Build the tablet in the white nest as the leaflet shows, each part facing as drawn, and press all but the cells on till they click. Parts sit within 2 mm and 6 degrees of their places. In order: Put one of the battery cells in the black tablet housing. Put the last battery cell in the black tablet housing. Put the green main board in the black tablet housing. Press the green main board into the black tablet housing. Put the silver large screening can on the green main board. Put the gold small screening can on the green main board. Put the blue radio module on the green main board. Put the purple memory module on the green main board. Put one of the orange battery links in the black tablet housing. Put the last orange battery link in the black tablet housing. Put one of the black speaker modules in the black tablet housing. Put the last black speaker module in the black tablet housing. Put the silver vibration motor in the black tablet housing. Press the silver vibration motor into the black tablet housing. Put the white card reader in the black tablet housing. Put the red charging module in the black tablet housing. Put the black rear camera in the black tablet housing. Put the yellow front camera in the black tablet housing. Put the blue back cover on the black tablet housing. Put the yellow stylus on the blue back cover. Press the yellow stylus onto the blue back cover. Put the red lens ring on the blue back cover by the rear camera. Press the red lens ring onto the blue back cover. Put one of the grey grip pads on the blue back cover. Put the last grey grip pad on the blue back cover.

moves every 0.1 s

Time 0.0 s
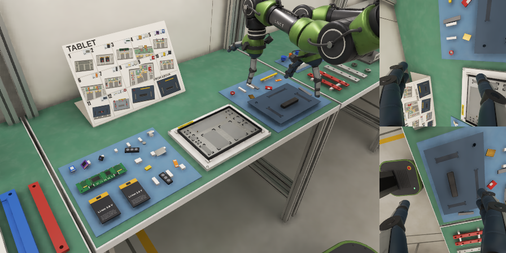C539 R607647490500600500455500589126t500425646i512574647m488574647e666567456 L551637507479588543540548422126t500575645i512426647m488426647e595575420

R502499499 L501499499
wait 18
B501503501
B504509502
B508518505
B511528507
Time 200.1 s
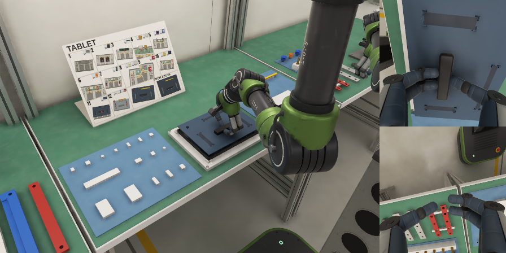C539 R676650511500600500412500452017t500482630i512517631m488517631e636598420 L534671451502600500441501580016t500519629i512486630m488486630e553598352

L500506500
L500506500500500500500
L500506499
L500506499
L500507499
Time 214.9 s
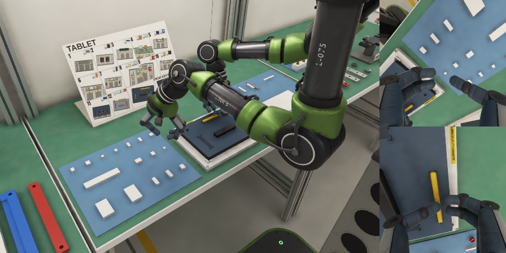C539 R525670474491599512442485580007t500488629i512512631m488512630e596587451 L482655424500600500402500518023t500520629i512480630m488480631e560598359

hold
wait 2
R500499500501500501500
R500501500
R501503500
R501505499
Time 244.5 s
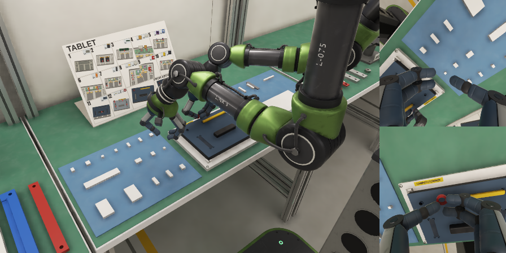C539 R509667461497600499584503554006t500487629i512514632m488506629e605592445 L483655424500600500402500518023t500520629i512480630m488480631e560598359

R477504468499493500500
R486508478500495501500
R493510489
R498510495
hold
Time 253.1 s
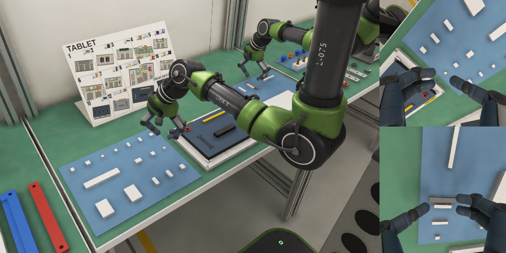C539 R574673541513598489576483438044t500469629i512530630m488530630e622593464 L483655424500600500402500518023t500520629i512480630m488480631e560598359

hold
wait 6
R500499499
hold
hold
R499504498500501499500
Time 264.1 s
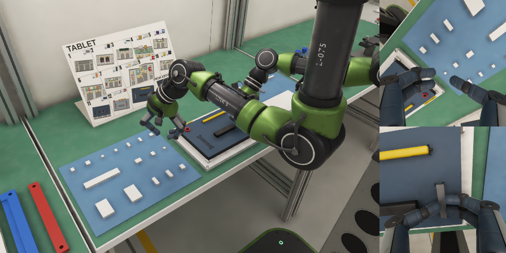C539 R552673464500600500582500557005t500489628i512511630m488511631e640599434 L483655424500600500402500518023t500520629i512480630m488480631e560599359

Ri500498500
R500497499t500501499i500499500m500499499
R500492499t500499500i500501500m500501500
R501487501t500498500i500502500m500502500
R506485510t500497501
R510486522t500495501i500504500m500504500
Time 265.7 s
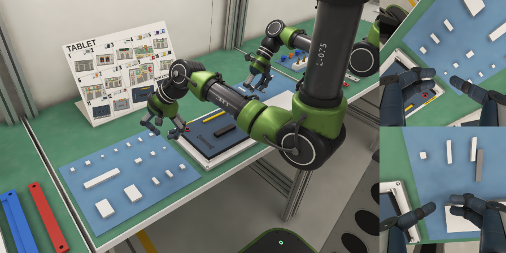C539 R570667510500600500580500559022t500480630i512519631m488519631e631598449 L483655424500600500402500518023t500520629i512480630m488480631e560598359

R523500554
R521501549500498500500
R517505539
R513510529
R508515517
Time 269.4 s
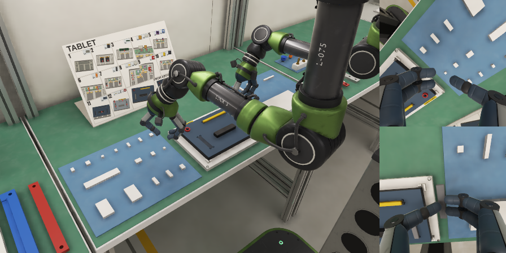C539 R553667493501600501579499561005t500489628i512511630m488511630e629598445 L483655424500600500402500518023t500520629i512480630m488480631e560598359

R463499443
R463500443499501501500
R463499444
R464499444
R464499444
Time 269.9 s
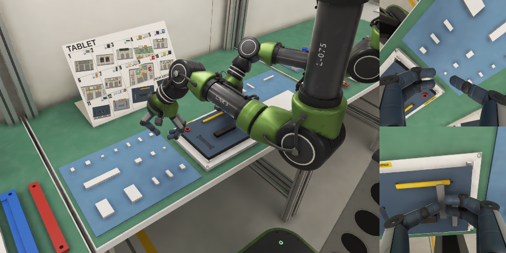C539 R537667469501600500580499560005t500489628i512511630m488511630e627598441 L483655424500600500402500518023t500520629i512480630m488480631e560598359

R464500444500501501500
R463500444
R465500446
R467500449
R472502456
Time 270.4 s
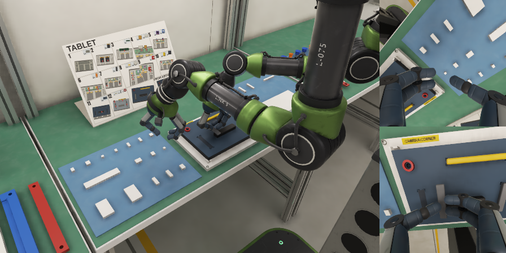C539 R521667446500600501580499560005t500489628i512511630m488511630e620597439 L482655424500600500402500518023t500520629i512480630m488480631e560598359

R478505466
R486508477
R494511488
R498510495
hold
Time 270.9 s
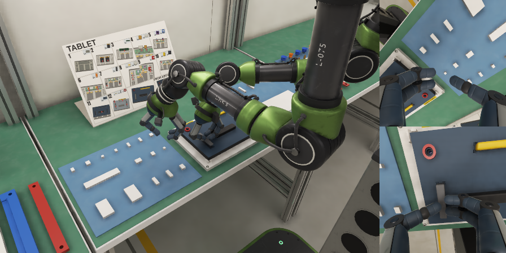C539 R516671438500600501580500560005t500489628i512511630m488511630e614596437 L482655424500600500402500518023t500520629i512480630m488480631e560598359

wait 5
R502499500
hold
hold
hold
R501500500
R501501500500501500500
R501502500500502500500
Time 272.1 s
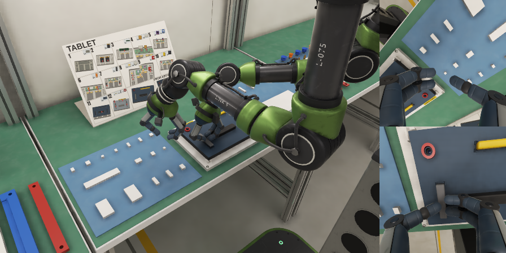C539 R516672438500600500580500559005t500489628i512511630m488511630e614596437 L482655424500600500402500518023t500520629i512480630m488480631e560598359

R501504500
R501505500
R502506500
hold
R502504500
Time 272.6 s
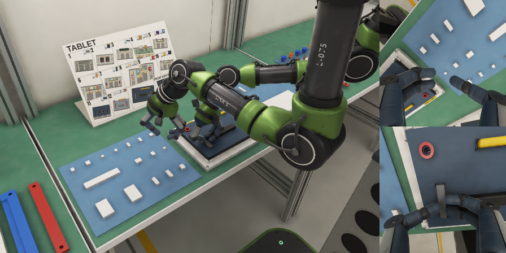C539 R516673438500600500581500558005t500489628i512512630m488512630e613595437 L483655424500600500402500518023t500520629i512480630m488480631e560598359

R501499500
hold
hold
hold
hold
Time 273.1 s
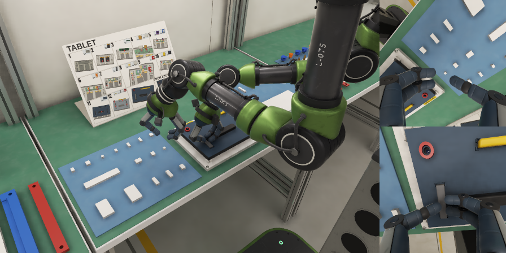C539 R516673438500600500581500558005t500489628i512511630m488511630e614596437 L482655424500600500402500518023t500520629i512480630m488480631e560599359

hold
Ri500499500m500499500
R501497500t500501500i500499500m500499500
R501492500t500499500i500501500m500501500
R503487501t500497500i500502500m500502500
R510483507
R519482516t500497501i500502500m500502500
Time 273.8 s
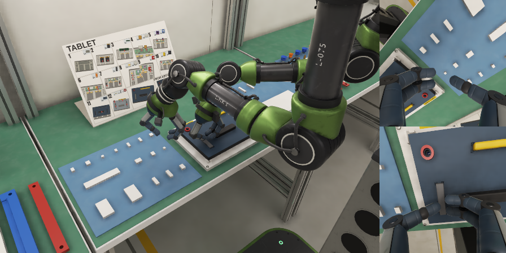C539 R517670439500600500581500558008t500487628i512513630m488513630e615596437 L482655424500600500402500518023t500520629i512480630m488480631e560598359

R531482526t500498501
R541484534t500498501i500501500m500501500
R546486539
R547488540
R547489540500500499500
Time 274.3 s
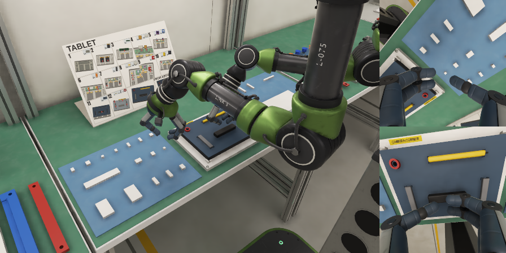C539 R533663453499600500581501558012t500485629i512514630m488514630e629599437 L483655424500600500402500518023t500520629i512480630m488480631e560598359

R547490540
R547490540
R547490540
R547490540
R547490540
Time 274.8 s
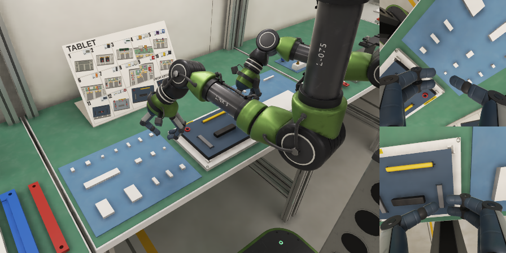C539 R552659470500600500581501558012t500485629i512514630m488514630e640599434 L483655424500600500402500518023t500520629i512480630m488480631e560598359

R544491537
R540491534
R533493528500500499500
R525495521
R515497512
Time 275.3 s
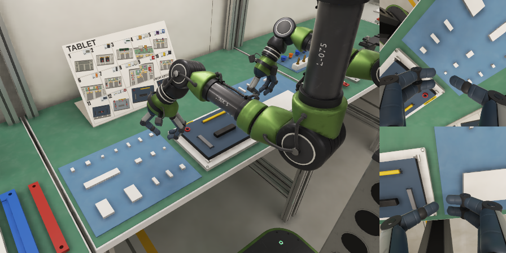C539 R568655484500600499581501558012t500485629i512514630m488514630e642599432 L483655424500600500402500518023t500520629i512480630m488480631e560598359

hold
hold
hold
hold
hold
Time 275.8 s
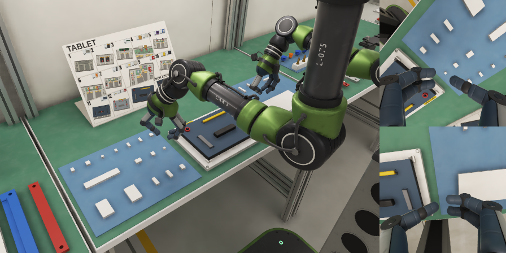C539 R570655485500600500581500558012t500485629i512514630m488514630e642599432 L483655424500600500402500518023t500520629i512480630m488480631e560598359

hold
hold
hold
hold
hold
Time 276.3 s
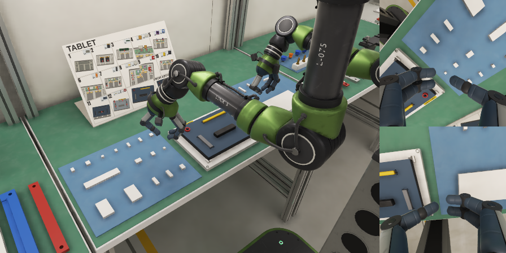C539 R570655485500600500581500558012t500485629i512514630m488514630e642599432 L483655424500600500402500518023t500520629i512480630m488480631e560598359

done
